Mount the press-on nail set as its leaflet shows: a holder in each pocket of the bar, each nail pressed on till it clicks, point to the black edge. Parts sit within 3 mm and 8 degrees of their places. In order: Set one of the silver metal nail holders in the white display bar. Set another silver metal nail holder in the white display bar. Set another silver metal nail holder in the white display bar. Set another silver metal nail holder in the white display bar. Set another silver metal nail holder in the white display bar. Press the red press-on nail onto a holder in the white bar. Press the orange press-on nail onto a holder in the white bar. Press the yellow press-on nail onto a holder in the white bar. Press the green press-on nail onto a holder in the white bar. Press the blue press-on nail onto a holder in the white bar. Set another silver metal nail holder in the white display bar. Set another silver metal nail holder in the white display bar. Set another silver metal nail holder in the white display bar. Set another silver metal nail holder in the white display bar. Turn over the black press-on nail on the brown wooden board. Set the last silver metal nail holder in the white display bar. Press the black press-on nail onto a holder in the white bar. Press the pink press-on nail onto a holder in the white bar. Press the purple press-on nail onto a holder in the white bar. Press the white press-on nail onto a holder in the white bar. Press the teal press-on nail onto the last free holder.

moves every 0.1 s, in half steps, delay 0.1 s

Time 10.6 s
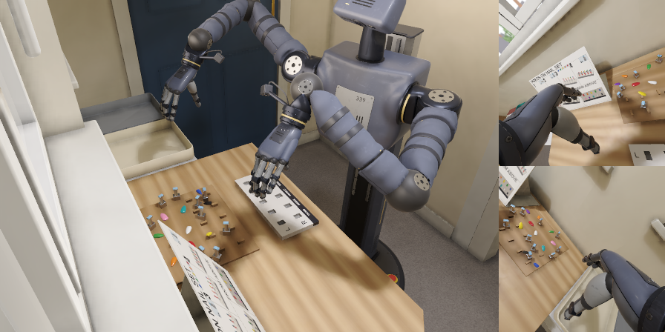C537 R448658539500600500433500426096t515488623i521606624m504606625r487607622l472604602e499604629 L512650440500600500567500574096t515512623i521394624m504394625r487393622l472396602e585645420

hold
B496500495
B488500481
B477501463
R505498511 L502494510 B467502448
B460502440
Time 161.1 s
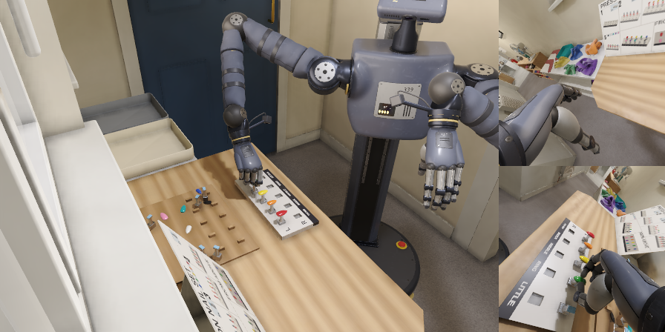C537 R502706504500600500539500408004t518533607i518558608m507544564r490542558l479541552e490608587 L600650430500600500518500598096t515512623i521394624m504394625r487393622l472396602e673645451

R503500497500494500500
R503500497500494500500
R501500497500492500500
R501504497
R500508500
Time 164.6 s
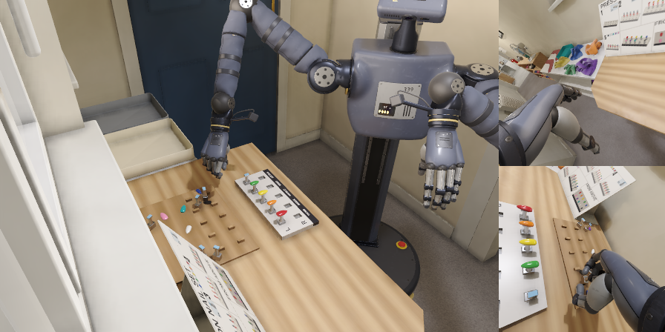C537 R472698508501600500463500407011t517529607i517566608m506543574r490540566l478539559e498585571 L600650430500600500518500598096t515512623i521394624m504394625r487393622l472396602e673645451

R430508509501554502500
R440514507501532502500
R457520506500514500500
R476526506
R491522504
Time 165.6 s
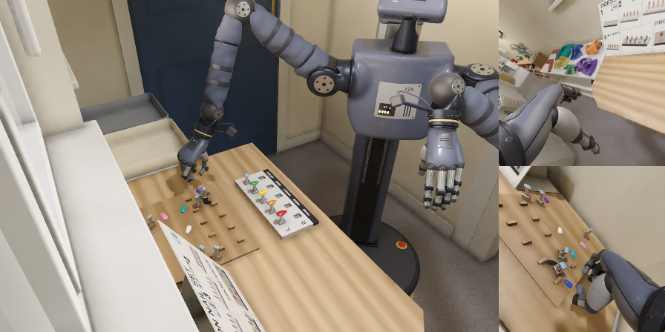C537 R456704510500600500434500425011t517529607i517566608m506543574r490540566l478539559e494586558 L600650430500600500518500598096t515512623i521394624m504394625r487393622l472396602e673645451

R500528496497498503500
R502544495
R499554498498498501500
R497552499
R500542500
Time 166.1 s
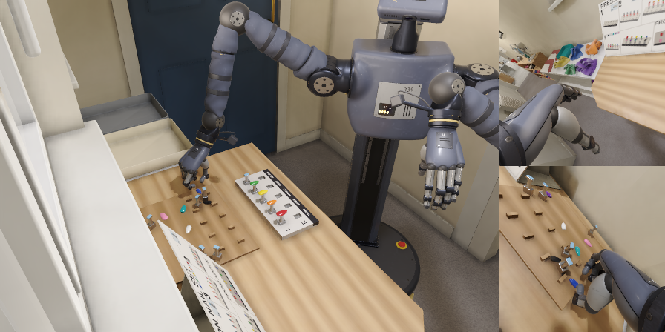C537 R456714509499600499435498424011t517529607i517566608m506543574r490540566l478539559e488595555 L600650430500600500518500598096t515512623i521394624m504394625r487393622l472396602e673645451

R500526500
R500510500
hold
hold
Rt500504500i500496500
hold
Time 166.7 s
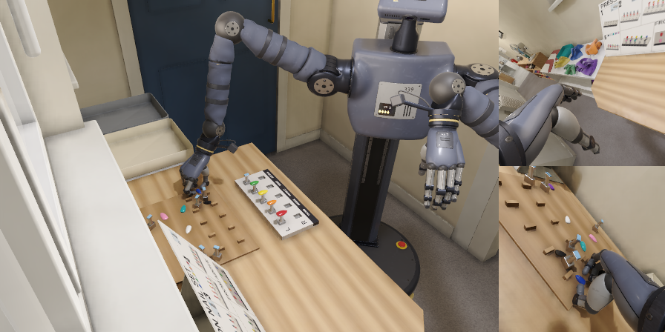C537 R456719509498600498435498424010t517529606i518565607m506543574r490540566l478539559e487598554 L600650430500600500518500598096t515512623i521394624m504394625r487393622l472396602e673645451

R501502502i500495500
Rt500502500i500496500
Ri500496500
Rt500502501i500496501
Rt500503501i500496501
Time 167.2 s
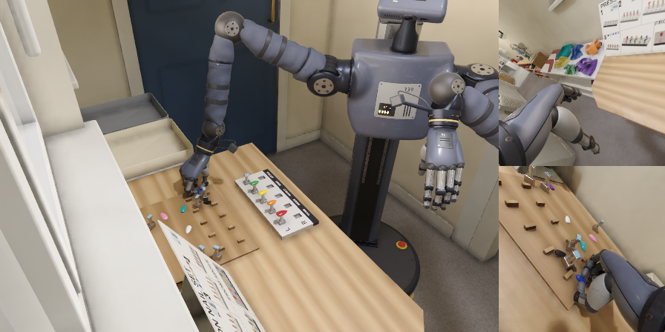C537 R456719509498600498435498424002t517534606i518559607m506543574r490540566l478539559e487598554 L600650430500600500518500598096t515512623i521394624m504394625r487393622l472396602e673645451

Rt500499500i500499500
R500504500500500500500t501502498i501498498m500500498r500500498l501501499
Rt501503497i501497497m500500497r500500497l501501497
R503500501t501504498m500500497r500500497
R503500501i500496499m500500497r500500497l500500497
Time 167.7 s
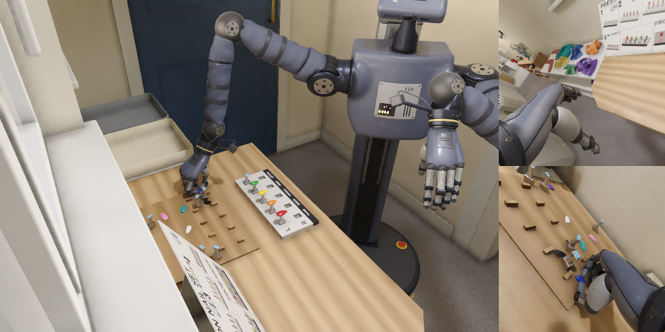C537 R456719509498600498435497424002t518534606i519558607m507544572r490540564l479540557e487598554 L600650430500600500518500598096t515512623i521394624m504394625r487393622l472396602e673645451

Rm500500497r500500497
Rm500500497r500500497l500500498
Rm500500497r500501497l501501498
hold
R500496500m500500497r500501498l500501498
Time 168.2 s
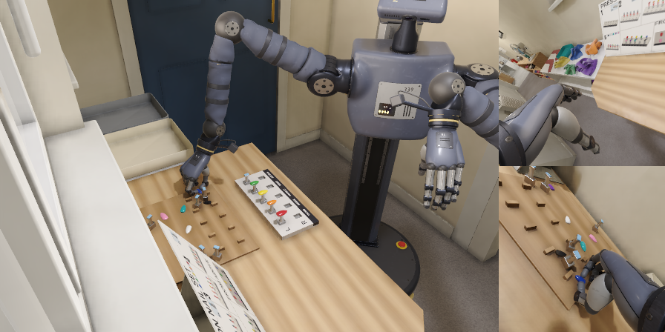C537 R456719509498600498435497424002t518534606i518558608m507544567r490540559l479540554e487598554 L600650430500600500518500598096t515512623i521394624m504394625r487393622l472396602e673645451

R500482500
R501464497500498500500
R505450498500488500500m500501499r500502499
R510444502500478500500
R514452507500470500500
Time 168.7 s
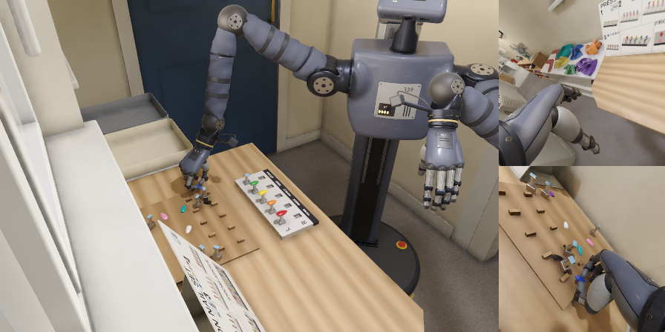C537 R457710509498600498440498420002t518534606i518558608m507544564r490542557l478541552e491591562 L600651430500600500518500598096t515512623i521394624m504394625r487393622l472396602e673645451

R518464505502464499500
R524474505502462499500
R528478505500464500500e507552606
R534480503500464500500e508556588
R536484502502462499500e507558571
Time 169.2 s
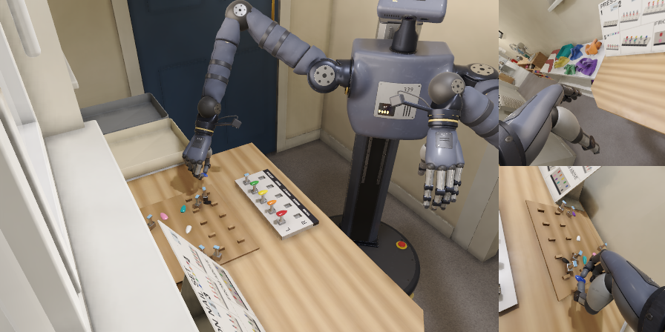C537 R463701511499600498469498405002t518534606i518558608m507545564r490543557l478541552e494601590 L600650430500600500518500598096t515512623i521394624m504394625r487393622l472396602e673645451

R535488504502462499500e507554556
R536492506500462500500e508544542
R538494507500462500500
R538494507502462499500
R537496505502464499500
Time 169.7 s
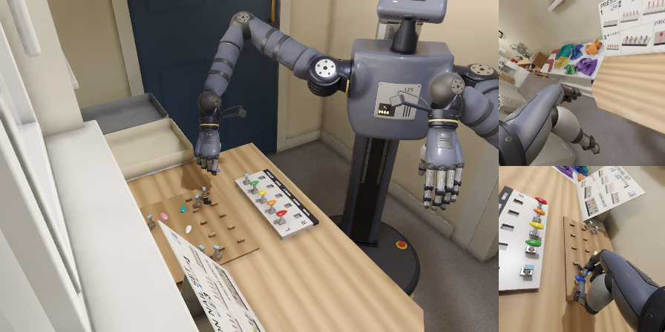C537 R473699512499600499505499400002t518534606i518558608m507545564r490543557l478541552e496613601 L600650430500600500518500598096t515512623i521394624m504394625r487393622l472396602e673645451

R536500506501464497500
R536500508501462497500
R536500508500462500500
R540502506500464500500
R542504506502466499500
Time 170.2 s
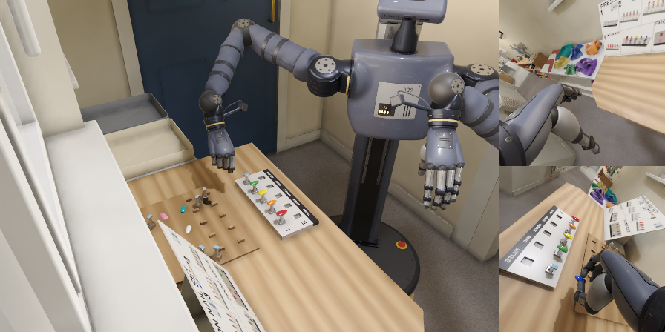C537 R483699514499600499540500408002t518534606i518558608m507545564r490543557l478541552e495619603 L600650430500600500518500598096t515512623i521394624m504394625r487393622l472396602e673645451

R549510507502470499500
R552516508500478500500
R539524505500490500500
R521528504
R508520503
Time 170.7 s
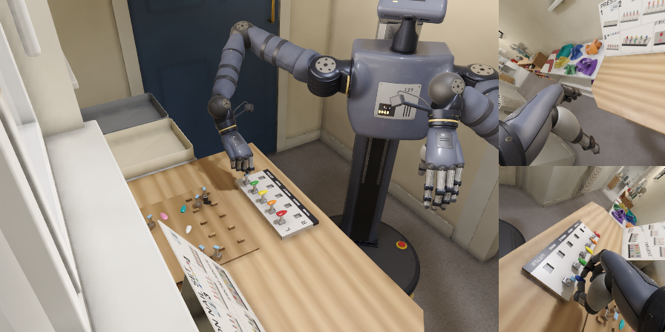C537 R495703515499600500558500418002t518534606i518558608m507545564r490543557l478541552e494620602 L600650430500600500518500598096t515512623i521394624m504394625r487393622l472396602e673645451

hold
hold
hold
R502500499499502498500t499503499i501496497
R502502499499504498500
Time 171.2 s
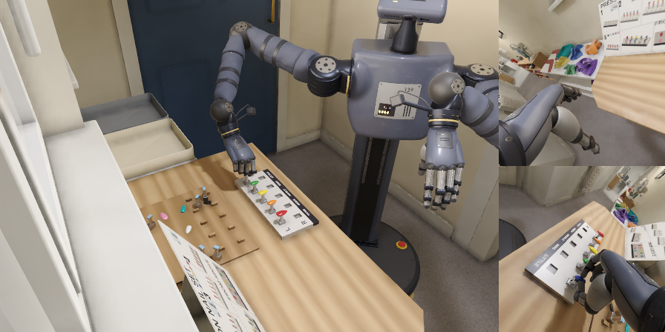C537 R495705516500600500557500418002t518534606i518558608m507545564r490543557l478541552e494620602 L600650430500600500518500598096t515512623i521394624m504394625r487393622l472396602e673645451

R502506499500506500500
R501508502
R501508502
R500508500
R500506500
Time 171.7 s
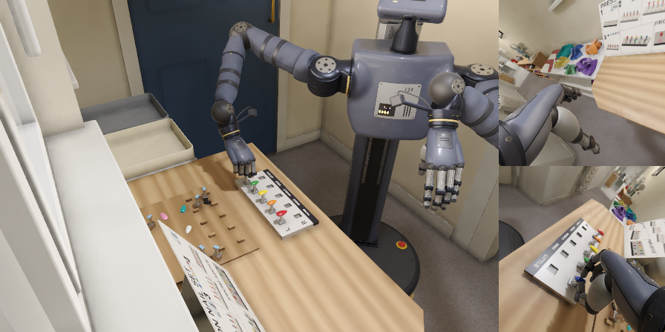C537 R495707516500600500555500416002t516533607i519557607m507545564r490543557l478541552e494620601 L600650430500600500518500598096t515512623i521394624m504394625r487393622l472396602e673645451

hold
R500498500
hold
hold
R501500502t501504498i500497499
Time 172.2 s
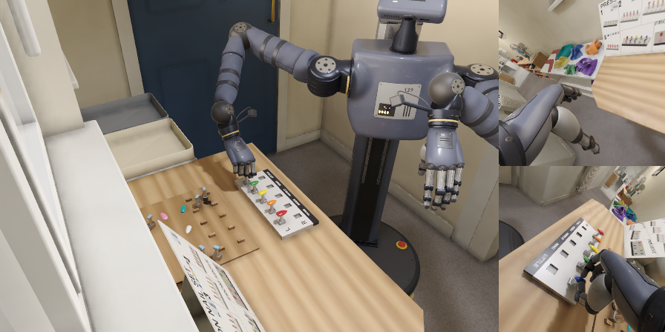C537 R495707516500600500555500416002t516534606i519557607m507545564r490543557l478541552e494620601 L600650430500600500518500598096t515512623i521394624m504394625r487393622l472396602e673645451

hold
hold
Rt500502499i500498499
Rt500499500i500500499
Rt500498500i500502500
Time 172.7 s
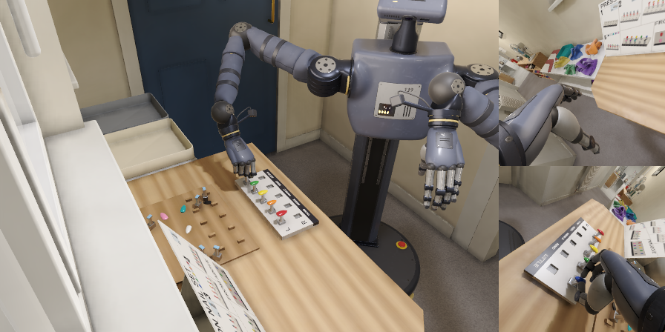C537 R495707516500600500555500416002t516534606i519557607m507545564r490543557l478541552e494620601 L600650430500600500518500598096t515512623i521394624m504394625r487393622l472396602e673645451

Rt500497500i500503500
Rt500497500i499504500m500500501r500500501l500500501
R500498500i499503500m500499505r500499502l500499504
R500494500t501500500i500503501m500500506r500497504l500499503
R502490499m500500506r500499503l500500503
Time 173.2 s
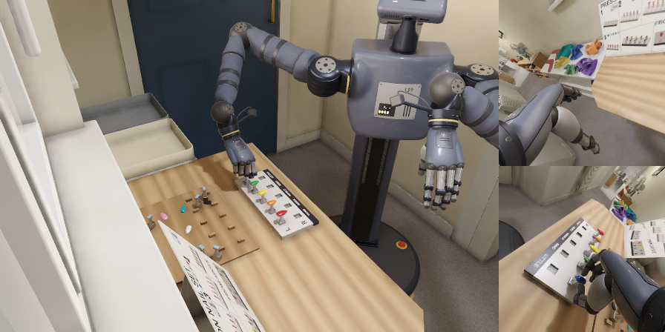C537 R495706516500600500555500416008t517530606i518562607m507544568r490541560l478540555e494620602 L600650430500600500518500598096t515512623i521394624m504394625r487393622l472396602e673645451

R502480499m500500505r500500502l500500503
R500466500r500500502l500500502
R500452500m500500502r500500502l500500502
R500450500i499500500r500500502l501500501
R502468499r500500502
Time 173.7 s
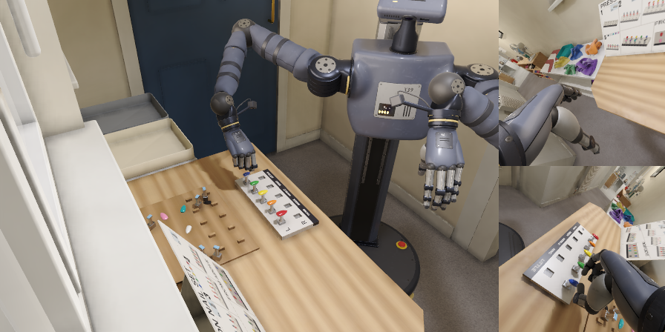C537 R495696516500600500555500416008t517531606i518563608m507544574r490541563l478540558e497618604 L600650430500600500518500598096t515512623i521394624m504394625r487393622l472396602e673645451

Rr500500502l501499501
hold
Rr500499501
R500500500
Rt501497504i499504506
Rt500486514i497517515
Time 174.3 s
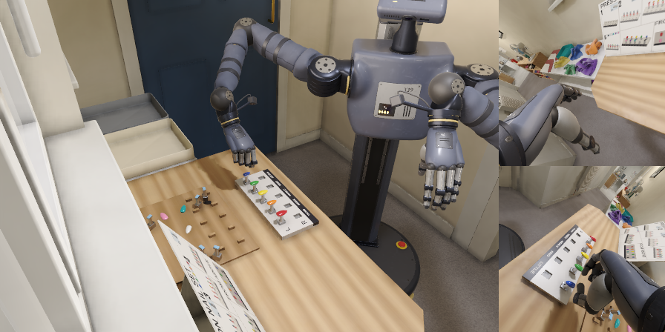C537 R496695516500600500555500416008t517531607i518563608m507544574r490540566l479539559e498618605 L600650430500600500518500598096t515512623i521394624m504394625r487393622l472396602e673645451

Rt501472518i496532516
Rt500467512i499535508
Rt499473502
Rt497485498i502509498
hold
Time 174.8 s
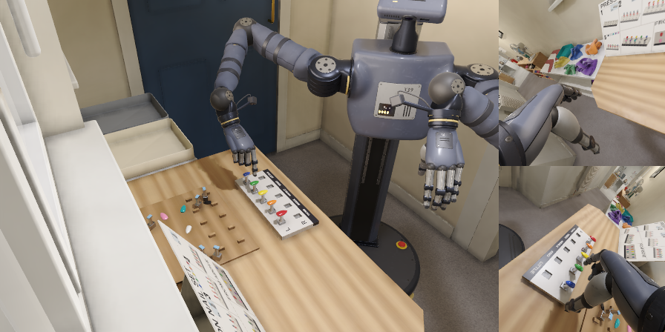C537 R496695516500600500555500416067t517492624i515604624m507544574r490540566l479539559e498618605 L600650430500600500518500598096t515512623i521394624m504394625r487393622l472396602e673645451

Ri500501500
hold
hold
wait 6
R495488498t500508502i500492502
R488476492t500516502i500483502
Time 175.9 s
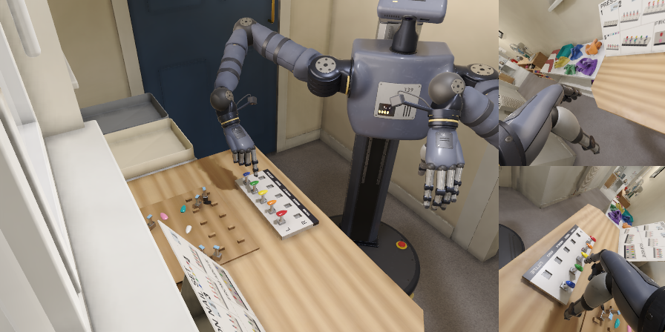C537 R495695516500600500555500416071t515488623i515605624m507544574r490540566l479539559e498618605 L600650430500600500518500598096t515512623i521394624m504394625r487393622l472396602e673645451

R477476482500494500500t500515501i500484501
R461482471500488500500t500510500i500489500
R443488460500478500500t500508499i500489500
R433490451500466500500t500510500i500488500
R427496449500458500500t500511500i500489500
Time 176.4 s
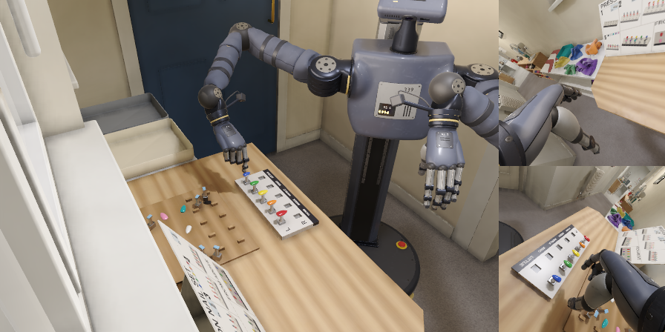C537 R485690508500600499565499424040t516508625i515582626m507544574r490540566l479539559e489624594 L600650430500600500518500598096t515512623i521394624m504394625r487393622l472396602e673645451

R425500450501456502500t500510500i500488500
R427504453501458502500t500509500i500494500
R432506455501462502500t500509500i500494500
R444512461501470502500t500500499i500496499
R453518468501476502500t500504499i501491498m500500498r500501499l500500498
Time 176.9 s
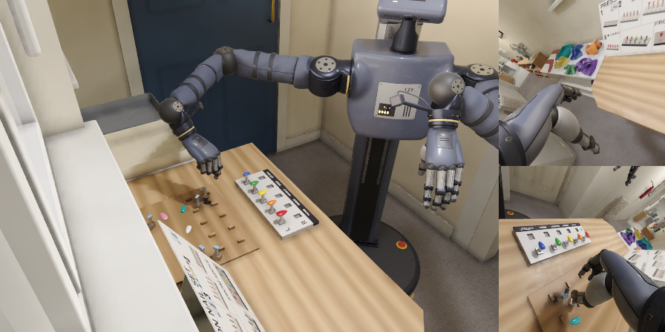C537 R465690495500600499589499454018t515523625i515568626m507544574r490540566l479539559e478635569 L600650430500600500518500598096t515512623i521394624m504394625r487393622l472396602e673645451

R464524477501484502500t500501500i500499500m499500501r500500501l500500501
R475526483t500506500i500497500m499500500r499500500l500500499
R485528491501498502500t500507499i500496499m500500497r500500497l500500498
R494528496t500501500i500501500m500500501r500500501l500500501
R497518499t499499501i499504501m500500502r500500502
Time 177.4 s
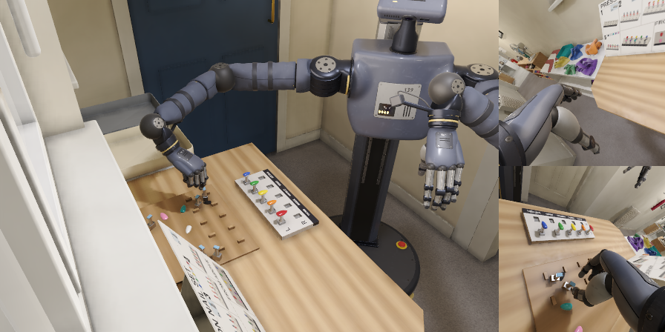C537 R457697490500600500593500463009t516529624i516561624m506544572r490540564l479539558e477640559 L600650430500600500518500598096t515512623i521394624m504394625r487393622l472396602e673645451

R500506500m500500502r500500502l500500502
hold
hold
hold
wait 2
R505512498t500506499i500496499l501500499
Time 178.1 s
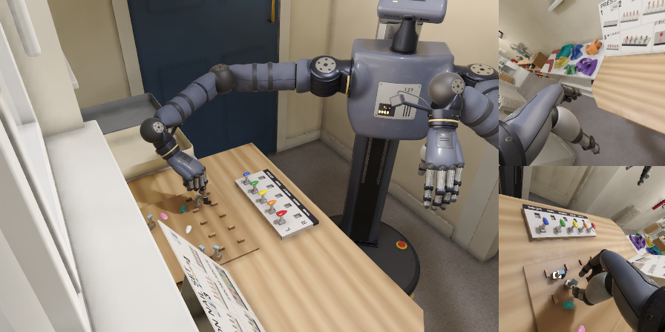C537 R457699490500600500593500463013t515527625i515566626m506544574r490540566l478539560e477640559 L600650430500600500518500598096t515512623i521394624m504394625r487393622l472396602e673645451

R509524496500502500500t501510498i501492498m500500497r500500497l501500497
R507530497t500504499i500497499m500499500r500500499l500500499
R504528498t500498500i500501501m500500501r500500501l500500501
R500518500
hold
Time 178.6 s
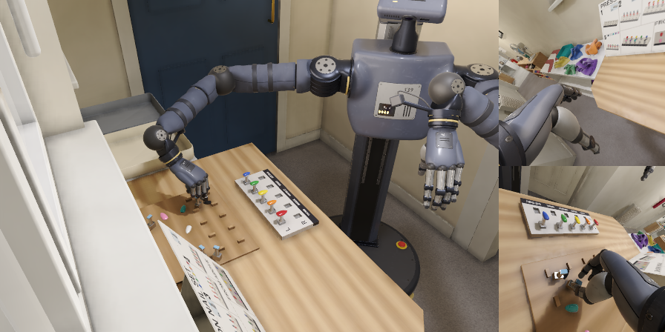C537 R458706490500600500593500463007t515531624i515563625m506543574r490540566l479539559e477641558 L600650430500600500518500598096t515512623i521394624m504394625r487393622l472396602e673645451

hold
hold
Rt500504500i500494500
hold
Rt500504501i501494500
Rt500504501i501494500
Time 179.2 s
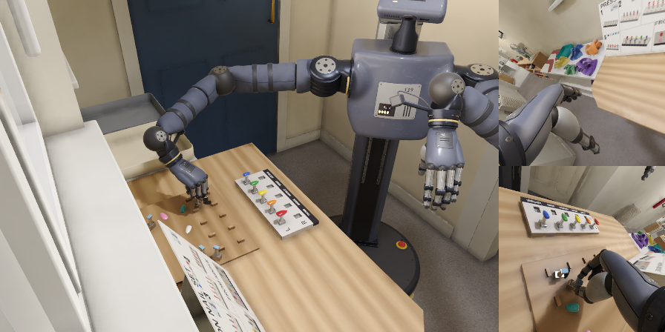C537 R458706490500600500593500463002t515534624i516558626m506544574r490540566l479539560e477641558 L600650430500600500518500598096t515512623i521394624m504394625r487393622l472396602e673645451

Rt500505500i501494500
Rt500504498i500496498
Rt501508497i501492496m500500498r500500498l500500498
Rt501512496i502488495m500500497r500500497
Rm500500497r500500497l501500497
